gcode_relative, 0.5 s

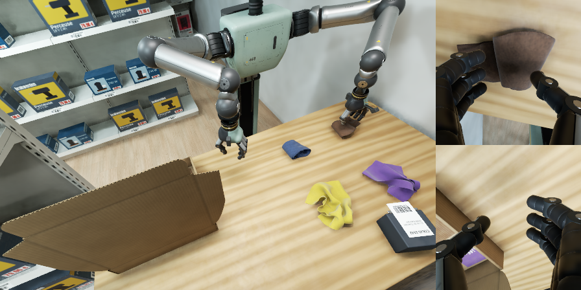R 502 -331 185, 0 0 -100, 50 87 0, 45, tips 0 -32 145, 23 31 147, 0 31 147, -23 30 147. L 489 310 84, -1 14 -99, 7 -99 -14, 55, tips 0 37 145, 23 -36 147, 0 -35 147, -23 -35 147. Base. Camera 983 -494 805, -65 15 -74, 35 93 -12

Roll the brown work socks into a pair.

T1 G91 G1 X0.1 Y-0.7 Z-0.3 A0.0 B0.0 C0.0 S44.8
T2 G91 G1 X-3.2 Y-34.8 Z-22.4 A5.2 B0.1 C-0.5 S61.7
T2 M100 (thumb) 0.0 2.3 0.0
T2 M100 (index) 0.0 -1.0 0.0
T2 M100 (middle) 0.0 -1.7 0.0
T2 M100 (ring) 0.0 -1.4 0.0
